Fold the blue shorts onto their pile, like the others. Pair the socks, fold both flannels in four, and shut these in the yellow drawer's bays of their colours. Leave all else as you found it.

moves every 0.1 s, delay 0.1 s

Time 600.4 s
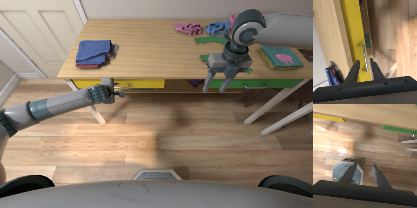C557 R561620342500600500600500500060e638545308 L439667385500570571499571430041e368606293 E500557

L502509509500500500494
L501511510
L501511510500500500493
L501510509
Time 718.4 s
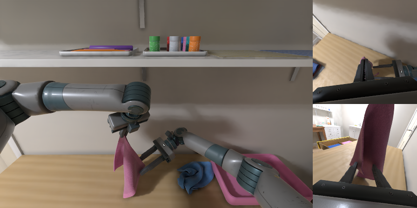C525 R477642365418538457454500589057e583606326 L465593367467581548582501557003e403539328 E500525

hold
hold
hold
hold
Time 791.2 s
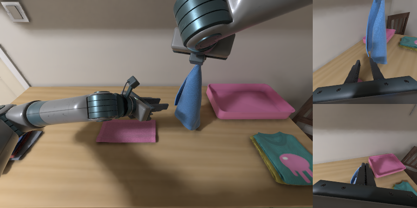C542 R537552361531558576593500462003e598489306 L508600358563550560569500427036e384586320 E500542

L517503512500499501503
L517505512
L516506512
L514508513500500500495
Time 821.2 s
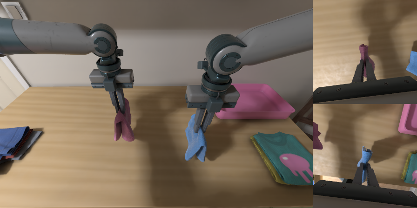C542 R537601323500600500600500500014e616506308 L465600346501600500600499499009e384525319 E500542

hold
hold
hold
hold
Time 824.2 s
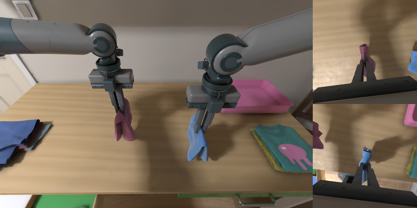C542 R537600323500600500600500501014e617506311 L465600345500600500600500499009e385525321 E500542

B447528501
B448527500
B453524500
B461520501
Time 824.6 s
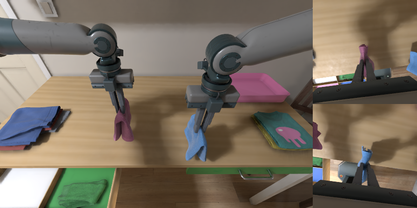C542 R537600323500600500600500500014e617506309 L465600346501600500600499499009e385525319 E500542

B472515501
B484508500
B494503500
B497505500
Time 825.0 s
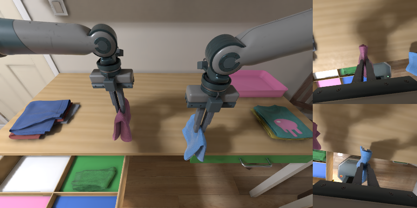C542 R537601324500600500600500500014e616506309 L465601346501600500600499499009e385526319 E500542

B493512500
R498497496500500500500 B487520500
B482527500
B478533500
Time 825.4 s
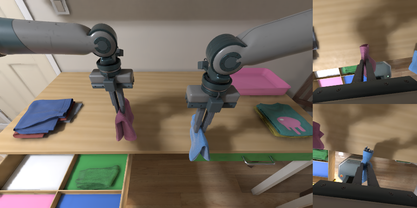C542 R537600323500600499600500500014e615506308 L464600345500600500600500499009e383525318 E500542

B474539500
B471544500
B468548499
B465551500
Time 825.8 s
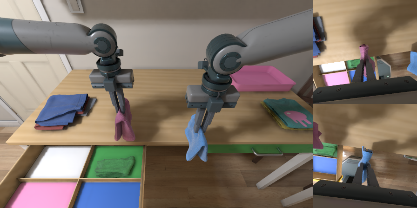C542 R537601323500600499600500500014e616506308 L465600345500600500600500499009e384525318 E500542

B463554500
B462557500
B461558500
B461559500
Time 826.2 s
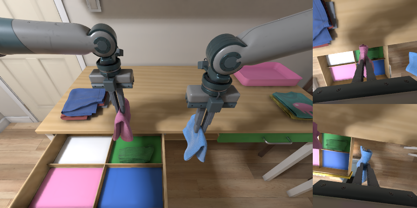C542 R537601323500600499600500500014e616506308 L465600346501600500600499499009e384525319 E500542

B461558500
B462557500
B464554500
B466552500
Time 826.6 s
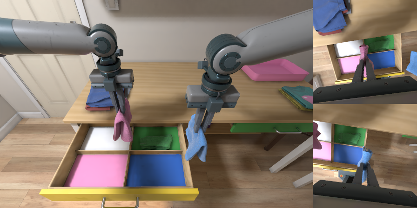C542 R537600323500600499600500500014e617506308 L465600346501600500600499499009e384525319 E500542

B468548500
B471543500
B474538500
B478533500
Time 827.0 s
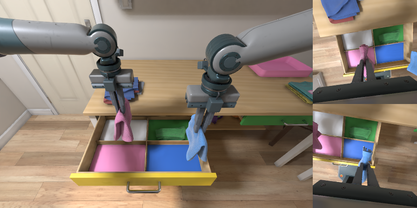C542 R537601323500600499600500500014e617506308 L465600346501600500600499499009e385525319 E500542

B482527500
B487520500
B491512500
B496505500
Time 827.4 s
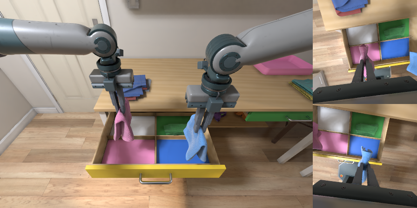C542 R537600323500600499600500500014e617506309 L465600346501600500600499499009e385525319 E500542

hold
hold
hold
hold
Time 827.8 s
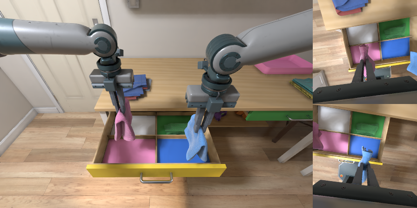C542 R537601323500600499600500500014e616506308 L465601346500600500600500499009e384525318 E500542

hold
E500503
E500518
E500535
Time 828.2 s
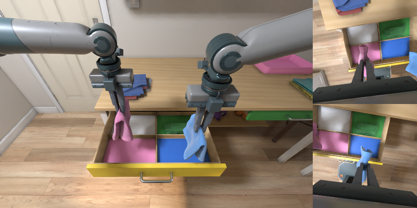C544 R537600323500600499600500500014e616505308 L465600346501600500600499499009e384525319 E500544

E500543
E500533
hold
hold
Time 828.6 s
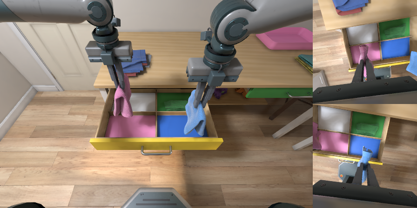C552 R537597325500600499600500500014e616503310 L465597347501600500600499499009e384522320 E500552

hold
hold
hold
hold
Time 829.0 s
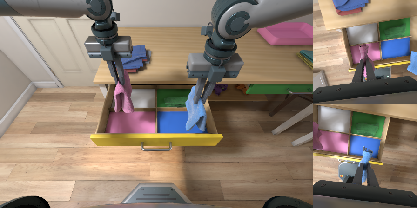C552 R537597325500600499600500500014e616503310 L465597347501600500600499499009e384522320 E500552

hold
hold
hold
hold
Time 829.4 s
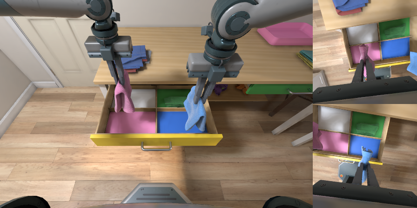C552 R537597325500600499600500500014e616503310 L465597347501600500600499499009e384522320 E500552

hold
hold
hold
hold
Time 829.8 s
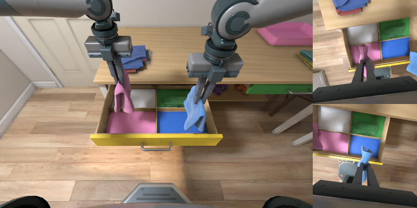C552 R537597325500600499600500500014e616503310 L465597347501600500600499499009e384522320 E500552

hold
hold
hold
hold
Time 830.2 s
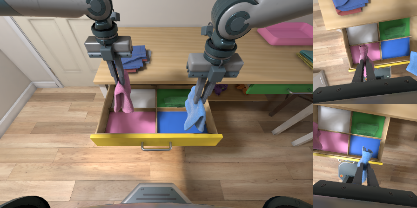C552 R537597325500600499600500500014e616503310 L465597347501600500600499499009e384522320 E500552

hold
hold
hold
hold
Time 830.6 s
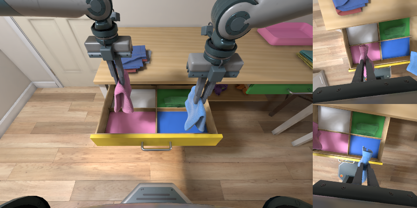C552 R537597325500600499600500500014e616503310 L465597347501600500600499499009e384522320 E500552

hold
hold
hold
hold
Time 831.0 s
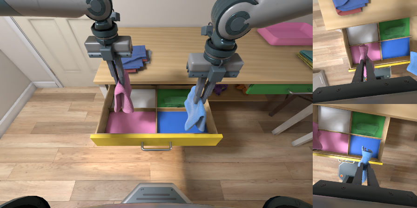C552 R537597325500600499600500500014e616503310 L465597347501600500600499499009e384522320 E500552

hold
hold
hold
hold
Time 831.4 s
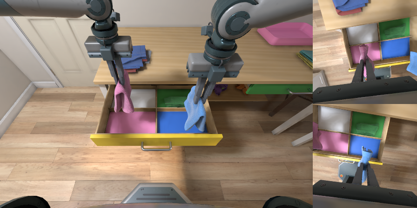C552 R537597325500600499600500500014e616503310 L465597347501600500600499499009e384522320 E500552

R507500503 L496503498500500501500
R515500508 L492508496500500502500
R524501514 L487514493500500503500
R530501517 L484518492500500504500
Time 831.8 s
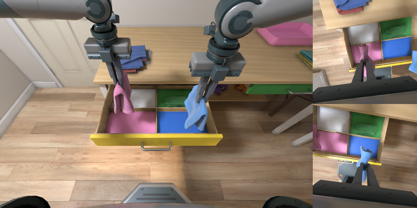C552 R541597327500600499600500500014e620505308 L462599346499600500600501499009e383523320 E500552

R532500518 L483520491500500504500
R531500518 L483521491500500505500
R528500517 L485521492500500505500
R525500515e514507491 L487521493500500505500
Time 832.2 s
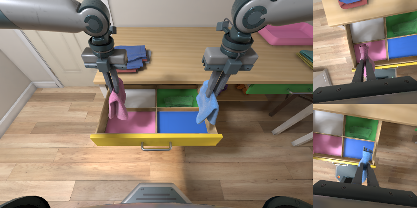C552 R552598334500600499600500500014e629510303 L457607344493600500600507499009e381526320 E500552

R522500514e511505492 L488522493500500505500
R519500512501501499500 L489522493500500505500
R517501510 L490522493500500505500
R514500508 L492522495501500505500
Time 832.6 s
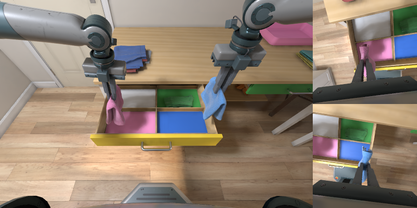C552 R560598339500600499600500499014e633511300 L453615342488599500599512500009e381530321 E500552

R510500505 L494523497501500505500
R506500503 L496523498500500505500e512509510
L498523499500500507500e518508513
L499524499500500510500e525508517
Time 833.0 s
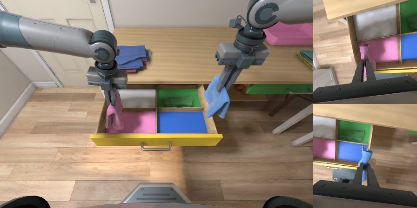C552 R562599341500600500600500499014e634513299 L451624341481598500598519500009e384533324 E500552

L499524499501500512500e530510519
L500523500501500512500e532510519
L500523500500500512500
L500523499500500512500
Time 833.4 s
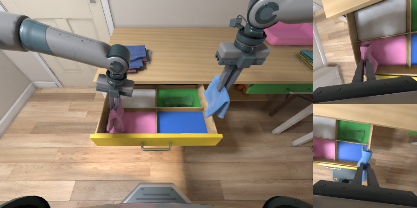C552 R562598341500600500600500499014e634512299 L451632341468595500595532500009e395536330 E500552

L502521499500501511500
L505519499501501510500
L510517499501500509500
L515516499501500508500
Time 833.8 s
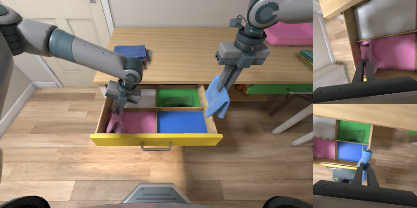C552 R562598341500600500600500499014e634512299 L453640341456590500590544499009e406541335 E500552

L518516499500500508500
L518515499500500508500
L517516499500500508500
L516516499501500508500
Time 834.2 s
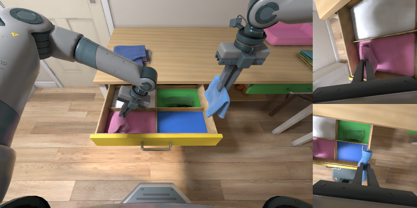C552 R562598341500600500600500499014e634512299 L459646341447585500585553499009e420547339 E500552

L516516499501500508500
L516515499501500508500
L516514499500500508500
L517514499500500508500e539516501
